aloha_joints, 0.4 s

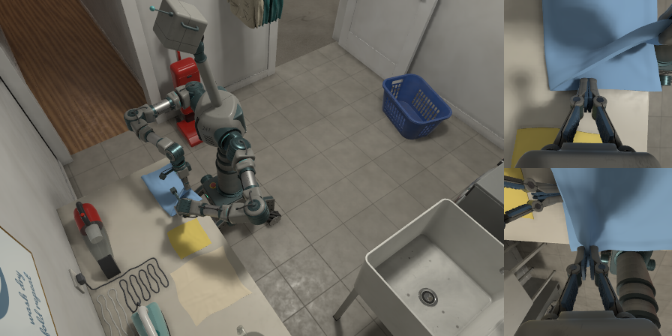R joints 102 -1 -86 109 -92 80 -71, 325 167 841, -1 24 -97, 2 -97 -24, 4. L joints 119 77 -121 126 111 -53 -50, 400 234 786, 3 -54 -84, -100 -4 0, 0. Torso joints 203. Base. Camera 575 1180 2310, -32 -51 -80, -85 52 0
[2.082, 1.339, -2.109, 2.198, 1.930, -0.923, -0.871, 0.00, 1.785, -0.018, -1.505, 1.897, -1.603, 1.396, -1.241, 0.04, 0.203, 0.000, 0.000, 0.000]

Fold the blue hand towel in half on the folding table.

[2.075, 1.359, -2.114, 2.230, 1.894, -0.909, -0.854, 0.00, 1.784, -0.016, -1.504, 1.898, -1.605, 1.394, -1.241, 0.00, 0.203, 0.000, 0.000, 0.000]
